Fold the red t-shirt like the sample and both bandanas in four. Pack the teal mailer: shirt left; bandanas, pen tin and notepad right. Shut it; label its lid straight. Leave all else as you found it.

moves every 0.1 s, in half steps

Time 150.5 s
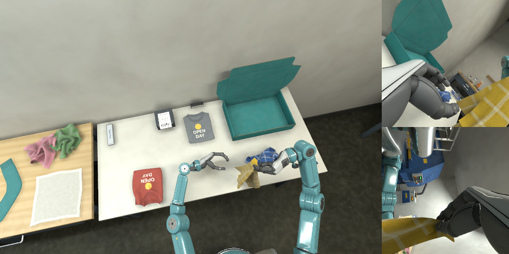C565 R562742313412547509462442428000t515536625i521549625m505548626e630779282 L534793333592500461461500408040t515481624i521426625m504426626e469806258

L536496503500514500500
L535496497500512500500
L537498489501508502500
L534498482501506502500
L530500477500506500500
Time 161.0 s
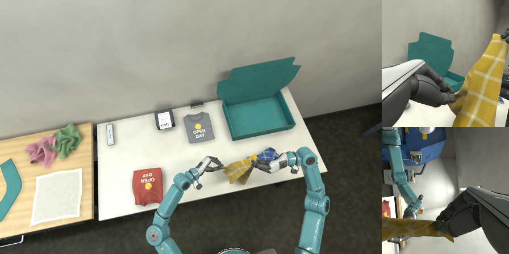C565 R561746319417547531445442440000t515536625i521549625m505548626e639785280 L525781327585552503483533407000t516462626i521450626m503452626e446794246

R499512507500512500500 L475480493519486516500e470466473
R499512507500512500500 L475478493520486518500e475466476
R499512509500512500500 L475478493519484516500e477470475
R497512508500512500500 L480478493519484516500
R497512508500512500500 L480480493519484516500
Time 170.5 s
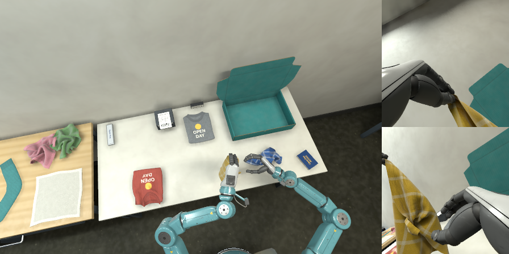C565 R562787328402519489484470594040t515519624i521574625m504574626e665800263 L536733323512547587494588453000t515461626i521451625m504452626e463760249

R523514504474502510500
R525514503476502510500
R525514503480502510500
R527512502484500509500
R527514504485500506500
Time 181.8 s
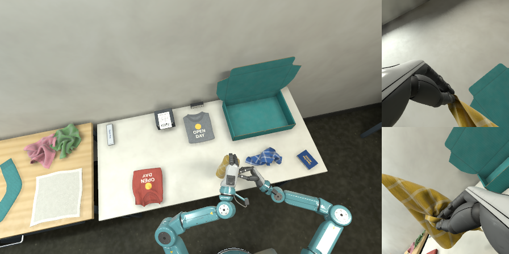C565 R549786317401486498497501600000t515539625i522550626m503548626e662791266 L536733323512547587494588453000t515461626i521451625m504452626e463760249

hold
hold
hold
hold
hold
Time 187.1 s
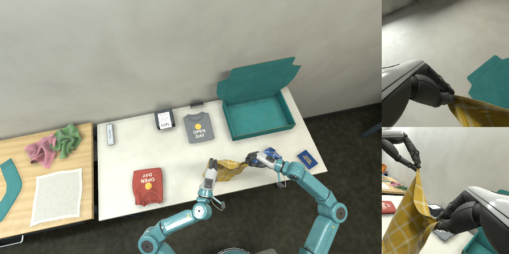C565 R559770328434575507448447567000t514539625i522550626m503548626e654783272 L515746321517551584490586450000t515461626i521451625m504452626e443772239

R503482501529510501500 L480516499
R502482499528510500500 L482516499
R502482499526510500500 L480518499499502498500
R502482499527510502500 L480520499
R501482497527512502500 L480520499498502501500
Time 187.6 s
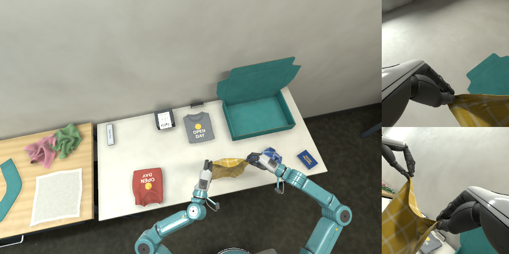C565 R559765329435569532454431556000t514539625i522550626m503548626e658783269 L510751321518552584489586449000t515461626i521451625m504452626e438776236

R501482497527512502500 L482518499
R501480497527512502500 L480520497498502501500
R499482498527510502500 L480520499
R499482498525510503500 L480518499
R501486497520508503500e502506499 L485516500
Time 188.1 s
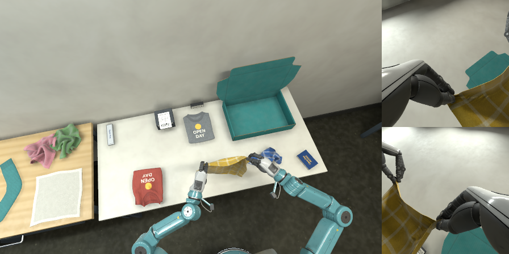C565 R560760329438557554461418542000t514539625i522550626m503548626e659785268 L505756321519553583488585449000t515461626i521451625m504452626e434779233

R499490498515506500500 L489510500500502500500
L496504500
R500498500 L498502501
hold
hold
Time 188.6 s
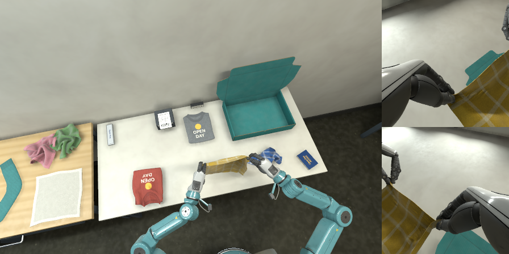C565 R560758329440553559462415538000t514539625i522550626m503548626e659785268 L503758321520553583488585449000t515461626i521451625m504452626e433781232

hold
hold
hold
hold
hold
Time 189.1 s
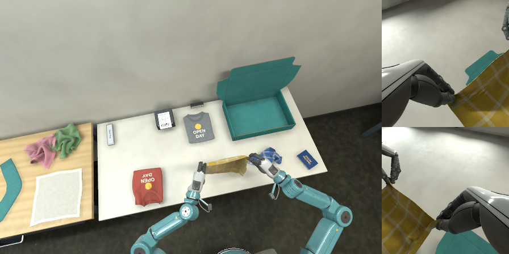C565 R560758329440553559462415538000t514539625i522550626m503548626e659785268 L503758321520553583488585449000t515461626i521451625m504452626e433781232

hold
hold
hold
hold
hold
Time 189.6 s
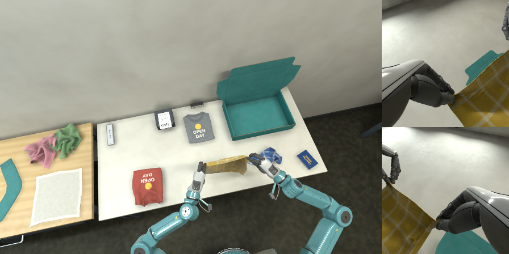C565 R560758329440553559462415538000t514539625i522550626m503548626e659785268 L503758321520553583488585449000t515461626i521451625m504452626e433781232

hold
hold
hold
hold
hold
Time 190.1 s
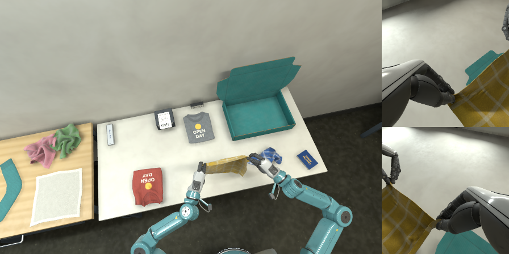C565 R560758329440553559462415538000t514539625i522550626m503548626e659785268 L503758321520553583488585449000t515461626i521451625m504452626e433781232

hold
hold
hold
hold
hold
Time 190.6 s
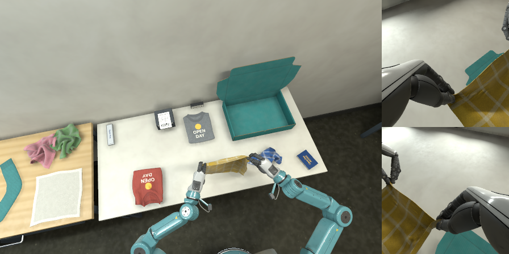C565 R560758329440553559462415538000t514539625i522550626m503548626e659785268 L503758321520553583488585449000t515461626i521451625m504452626e433781232

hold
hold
B491500500
B475500500
L501496493500500500500 B461500500
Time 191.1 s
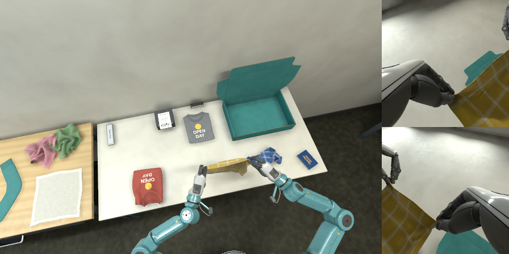C565 R561758322440554559462416538000t514539625i522550626m503548626e660785264 L504758314520553582488585449000t515461626i521451625m504452626e434781227

B456500500
B461500500
B474500500
hold
hold
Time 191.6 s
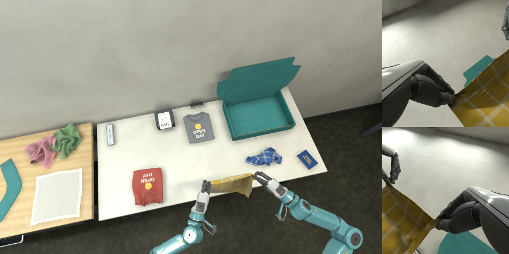C565 R564758307440553559462415538000t514539625i522550626m503548626e663785247 L507758299520553583488585449000t515461626i521451625m504452626e437781210

R498504505500500500500
hold
hold
hold
hold
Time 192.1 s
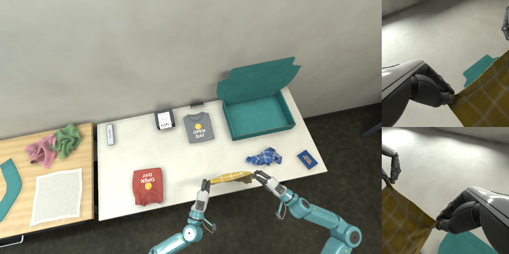C565 R563758308439553559462415537000t514539625i522550626m503548626e663785247 L507758300520553582488585448000t515461626i521451625m504452626e437781211

hold
hold
hold
R501500493 L496502489
R500504485499500498500 L488504477498502501500
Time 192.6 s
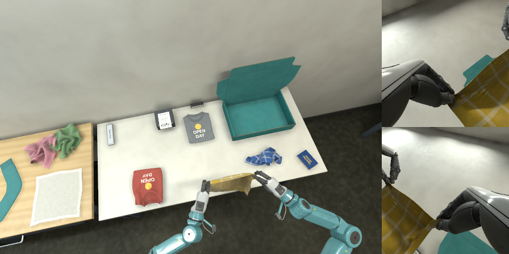C565 R564758307440553559462415538000t514539625i522550626m503548626e663785247 L507758299520553582487585448000t515461626i521451625m504452626e437781210

R502508478 L484508466498504501500
R500514474497500499500 L482514462496506501500
R502520478497500497500 L485520467496506501500
R503524486 L486524476496504500500
R502532495497500497500 L491534489494502500500
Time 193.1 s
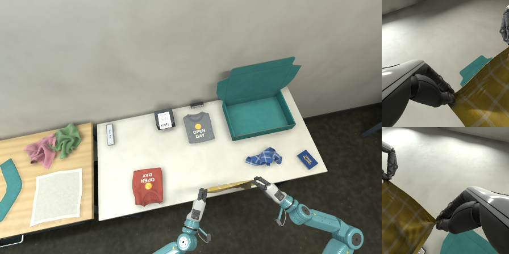C565 R563763302440555558460417539000t514540625i522550626m503548626e665787246 L503763290523556580485583447000t515461626i521450626m504453626e431783202

R502540499497500497500 L495540498494502502500
R500546500497500497500 L498546501496502501500
R500548500497500497500 L500548500496500501500
R500544504497500497500 L500544504496500501500e499512498
R499536513497500497500 L497538514496500501500
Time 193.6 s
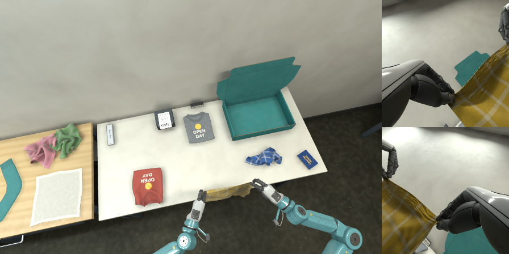C565 R564775302442559556458419541000t514540625i522550626m503546625e667792245 L503775291523559578483581444000t515461626i521450626m504453626e430788200

R496532527496500495500 L493530526496500500500
R492528540 L494528539494500500500
R491528542499500496500e486500512 L494526543
R493526542499500496500 L493526542496500501500
R492524538497500499500 L492528538
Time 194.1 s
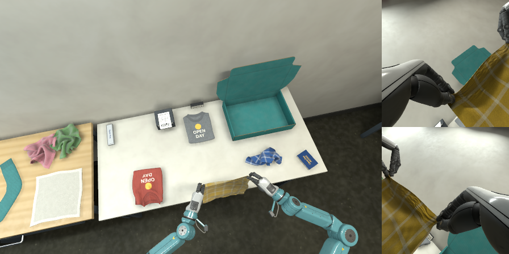C565 R562782312444562555455421543000t514540625i522550626m503546625e664793247 L501782301522562575482578440000t515461625i521450626m504452626e432790204

R493526537497500499500 L492528538498500501500
R493528537 L493528537498500501500
R493528537499500498500 L493526535498500501500
R493526537 L493524535498500501500
R494524533499500498500 L494524533498500501500
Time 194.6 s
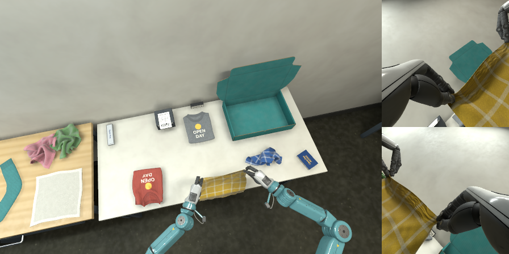C565 R560790322445563554455423544000t514540625i522550626m503546625e659796251 L499790311522564574482577439000t515461625i521450626m504452626e434794208

R495520526497502499500 L495520526e506500510
R497512519 L497514519e506498509
R500506511 L497506510e504500505
L499502503498500501500e500500500
hold
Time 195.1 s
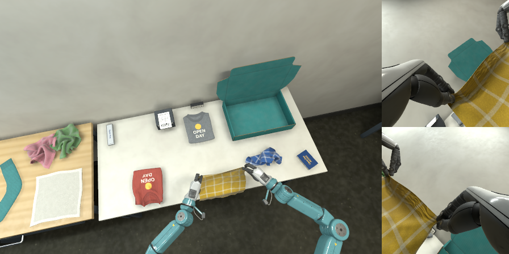C565 R559792326445564554455423545000t514540625i522550626m503546625e657796252 L498792314522564573482576438000t515461625i521450626m504452626e436794210

hold
hold
hold
hold
hold
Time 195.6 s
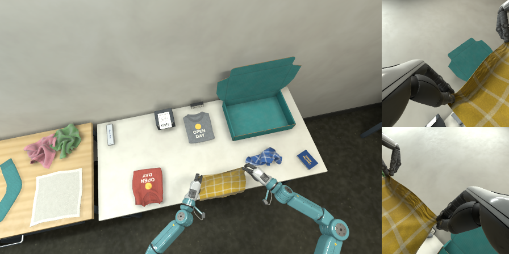C565 R559792326445564554455423545000t514540625i522550626m503546625e657796252 L498792314522565573482576438000t515461625i521450626m504452626e436794210

R499504507 L497504508
R498508516 L496510517
R496516527 L496516527
R495518535 L495518535
R494522539 L492520538
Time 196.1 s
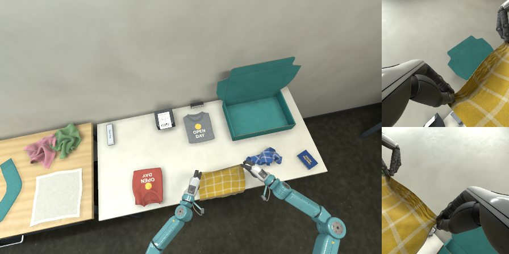C565 R558796332445564554455423545000t514540625i522550626m503546625e654797254 L497796320522565573482576438000t515461625i521450626m504452626e438795213

R492522540 L492524538
R495524541 L490526539
R494524539 L492526540
R494526539 L492524538
R494528539 L493526537
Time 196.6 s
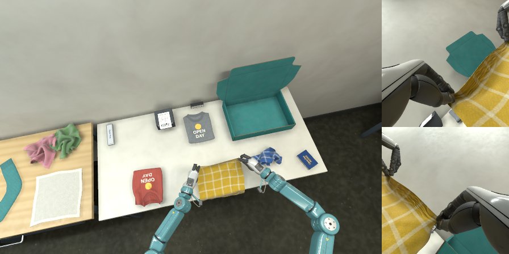C565 R556802342445564554455423545000t514540625i522550626m503546625e648796257 L495802331522565573482576438000t515461625i521450626m504452626e442798218

R493528537 L493528537
R495528536 L493530535
R495528535 L492528533
R493526531 L493528531
R495524526 L495524524
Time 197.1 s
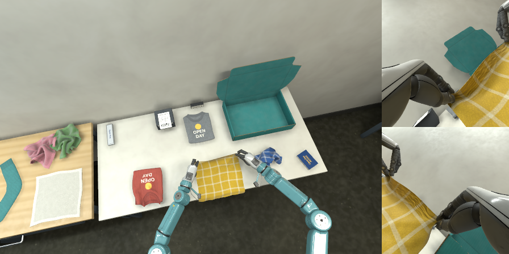C565 R554810351445564554455423545000t514540625i522550626m503546625e639793261 L493810340522565573482576438000t515461625i521450626m504452626e448801224

R499516518 L496516517
R499508509 L497506510
hold
hold
hold
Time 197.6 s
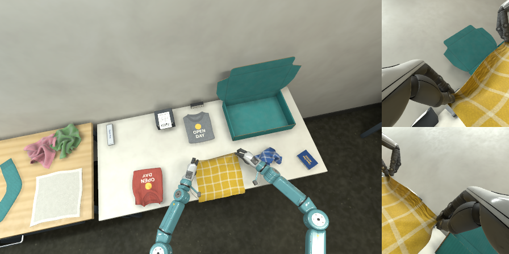C565 R554811353445564554455423545000t514540625i522550626m503546625e636793262 L493811342522565573482576438000t515461625i521450626m504452626e450802225

hold
hold
R501498493 L501498491502500499500
R504496483 L501496482
R504494473503500501500 L502494473504500499500
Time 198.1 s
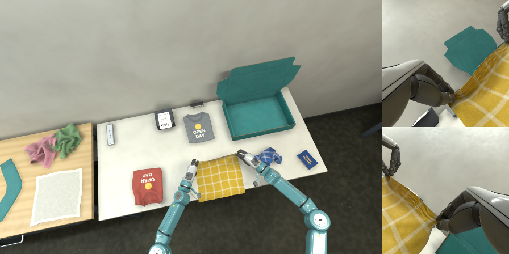C565 R554811351445564554455423545000t514540625i522550626m503546625e638794261 L493811339522564574482577439000t515461625i521450626m504452626e449803224

R505490465503500503500 L504490466504500499500
R507492463504498505500 L502494462504500500500e476516473
R506492461504498505500 L503494460506500500500e478518472
R505496459504500505500 L505494459506500498500
R507498458504500505500 L503498460506500498500
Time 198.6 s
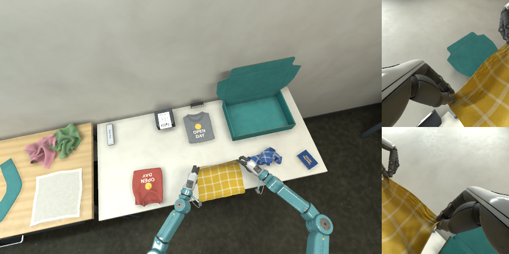C565 R556809340443560556458420542000t514540625i522550626m503546625e646808256 L494809329523560577483580443000t515461625i521450626m504453626e443809217

R508500460506500504500 L505502459506500498500
R506502461506500504500 L505504459506500498500
R508506460504500505500 L505506459506500498500
R509508458505500507500 L507508458508500499500
R509512458505500507500 L507510458508500499500
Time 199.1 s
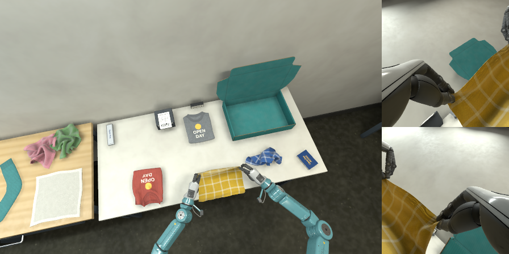C565 R558810329440554559461416538000t514540625i522550626m503546625e651821250 L496810318523554581485584448000t515461626i521450626m504453626e440818209

R508514460507500506500 L508512460507500497500
R508514462507500506500 L508514460507500497500
R508514462504500505500 L507516463508500499500
R507516463504500505500 L507516463508502499500
R507518463507500506500 L507518463507502497500
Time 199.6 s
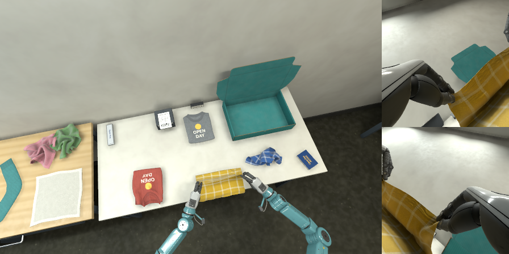C565 R560814319438548561466412534000t514540625i522550626m503546625e653833241 L498813307525548584486588454000t515461626i521450626m504453626e440828201

R507522465507500508500 L505522464507500497500
R507524465507500506500 L505524465510500498500e507542465
R508524467507500506500 L505526465510500498500e511542463
R506526467505500507500 L505526465507500497500e517544461
R506526467505500507500 L506526467507500497500e523548461
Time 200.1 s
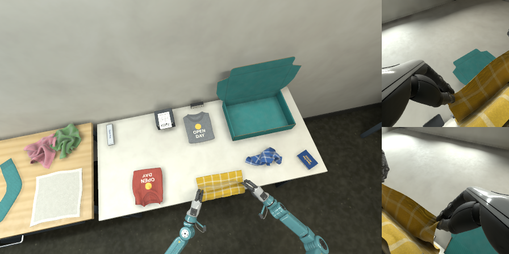C565 R562820310435541564471409529000t514540625i522550626m503546625e653844230 L500820298526541587488591461000t515461626i521450626m504453626e442839191

R507528469507500506500 L507528469507500497500e528548458
R505528470507500506500 L506528472507500497500e531548459
R506526472504500505500 L506526472508500499500e534544461
R504522479503500503500 L504522479506500500500
R503516486503500503500 L503516486504500499500
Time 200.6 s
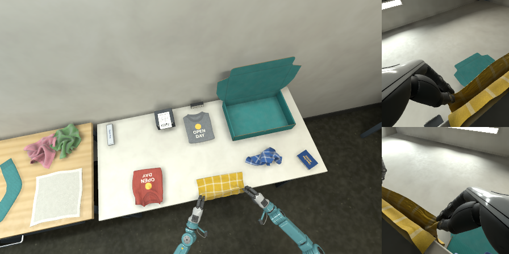C565 R563826303433535566475406524000t514540625i522550626m503546625e652852220 L501826291527535590490594467000t515461626i521450625m504453626e450850181

R501510493 L500510494
L499504498
hold
hold
R501504497501500502500 L501504497502500499500
R501506497503500503500 L500506496504500499500
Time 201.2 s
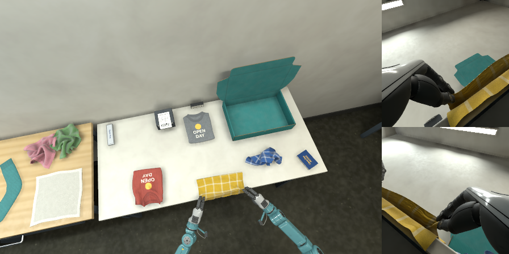C565 R563827302433534566476406524000t514540625i522550626m503546625e651853218 L501827291527534590490594467000t515461626i521450625m504453626e452853179

R501508497503500503500 L500508496506500500500
R501508497503500503500 L499508498
R501506497 L499506498502500499500
R499502498501500502500
R500500500 L500502500
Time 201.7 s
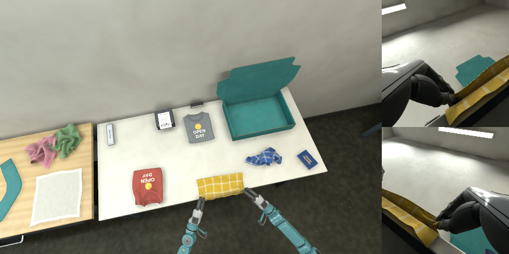C565 R563829302432531567478405522000t514540625i522550626m503546625e650855216 L501828290527531591491595470000t515461626i521450625m504453626e457857176

hold
Rt502512496m501498498
Rt502502499i500503501m500507501 Lt500495498i500499500m500496500
Rt501482500i500521502m499525502 Lt500510499i500483502m500483500
Rt501472500i500532500m500536501 Lt500520499i500477501m500471502
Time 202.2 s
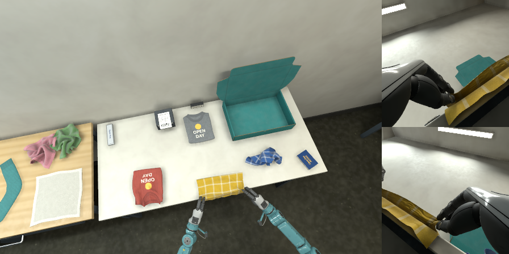C565 R563829302432531567478405522010t515534625i522559627m503560627e650855216 L501829290527531591491595470005t515464625i521444627m504444626e458857176

Rt501471500i499531499m501528500 Lt500522499i500475499m501479500
Rt500480499i499519498m501514499 Lt500515500i500485498m501487499
Ri499508499m501508499 Lm500495498
Lt500502500
Ri500501500m500504499
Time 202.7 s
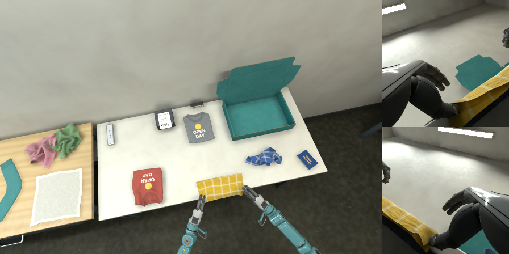C565 R563829302432531567478405522061t515509624i521585626m504585626e650855216 L501829290527531591491595470044t515483625i521424625m504424625e458857176

Lm500499500
hold
hold
R502500499 L499498498
R504498494 L499496492
R508498488500502500500 L498494486
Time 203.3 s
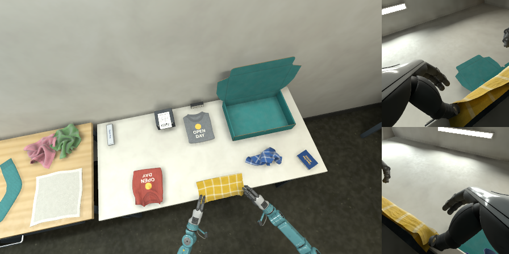C565 R563828301432531567478405522062t515508624i521585626m504586625e650855215 L501828289527531591491595470044t515483624i521424625m504424625e457856176

R511498485 L495494483
R511496485500504500500 L495494483498500501500
R511498485 L495492483
R511500485500502500500 L497492482498500501500
R513500484500502500500 L497494482498500501500
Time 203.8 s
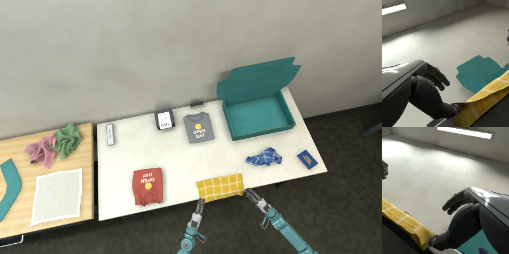C565 R566828297434531568479405522062t515508624i521585626m504586625e652856210 L500826285527533591491595469044t515483624i521424625m504424625e453854172

R513498484500504500500 L495496483
R513500484 L494496481498500501500
R511500485500504500500 L497496482
R507500491 L498496490498500501500
L499498496
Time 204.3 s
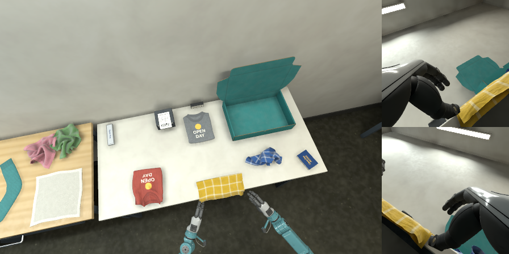C565 R570828293436531570479405523062t515508624i521585626m504586625e652857205 L499826280527534590490594467044t515483624i521424625m504424625e449851169

L500500500
hold
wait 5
R499500498
R497500497 L497500497 B501499500
R493500494 L493500494 B503497500
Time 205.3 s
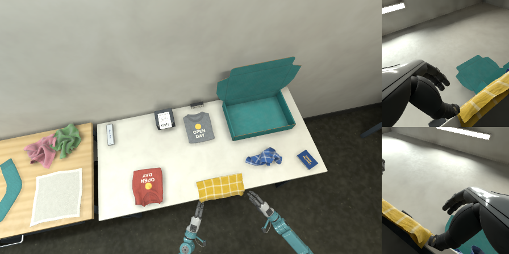C565 R569828293436531570479405523062t515508624i521585626m504586625e652857205 L499826280527534590490594467044t515483624i521424625m504424625e449851169

R490500491 L490500491 B504494500
R488500487 L488500487 B505492500
R484500483 L484500483 B506491500
R482500481 L482502481 B507490500
R479500480 L479500480 B508489500
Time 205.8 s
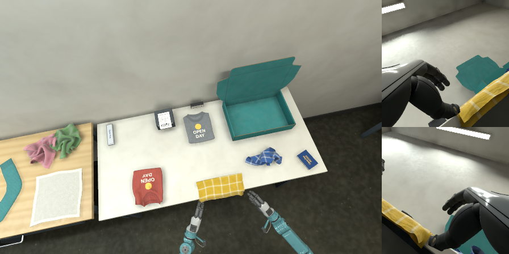C565 R570828293436531570479405523062t515508624i521585626m504586625e653860206 L499826280527534590490594467044t515483624i521424625m504424625e452850167

R478500479 L478500479 B509489500
R478500479 L478500479 B509488500
R478500479 L479500480 B508488500
R481500480 L481500480 B507489500
R481500480 L482502481 B507490500
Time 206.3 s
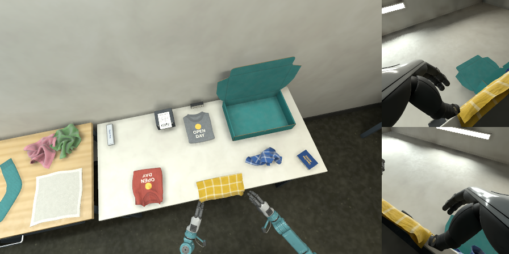C565 R569828293436531570479405523062t515508624i521585626m504586625e654862208 L499826280527535590490594467044t515483624i521424625m504424625e457849164

R484500483 L482500483 B507491500
R488502487 L488500486 B506492500
R489500489 L489500489 B504494500
R493498492 L493500494 B502497500
L497500497
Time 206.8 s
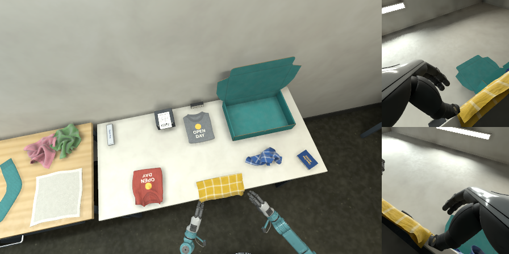C565 R570828294436531570479405523062t515508624i521585626m504586625e654864209 L499826280527534590490594467044t515483624i521424625m504424625e461849163

R497500499
hold
hold
hold
R500500500 L501488502494500502500t500498500
L501474504488500503500t500494500i500503500m500502500
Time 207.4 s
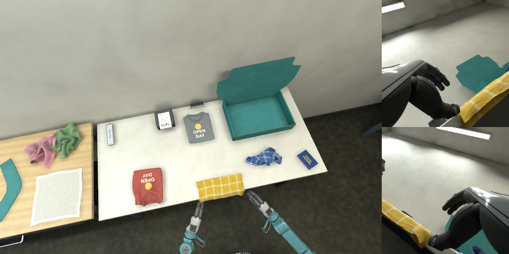C565 R569828293436531570479405523062t515508624i521585626m504586625e654864209 L499825280526536590490593466044t515483624i521424625m504424625e459847164

L507462508483502505500t500498500i500502500
L512456513477502507500t500496500i500503500
L513456516475500508500t500501500i499500500
L511460517473498509500i500499500
L512468519473498509500t500502500i500499500
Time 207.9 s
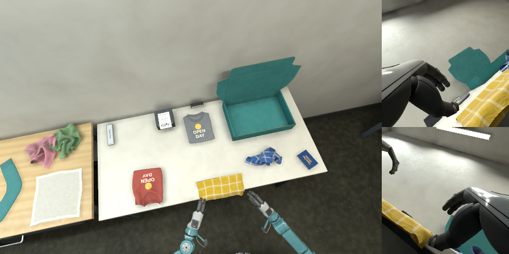C565 R569828293436531570479405523062t515508624i521585626m504586625e654864209 L501815283524555580484584447039t515480624i521426625m504426625e438816178

L518474523473498507500
L526476528473500507500
L534478536471500508500
L542480541471500508500
L548482545471500509500
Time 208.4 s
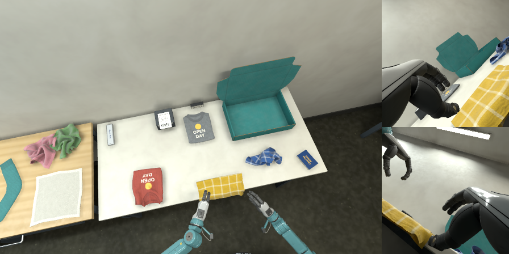C565 R569828293436531570479405523062t515508624i521585626m504586625e654864209 L508810291518575563480566427040t515481624i521426625m504426625e439812200

L554484549471500509500
L557486550473500507500
L557490550473500507500
L559494550473498509500
L566500551473498509500
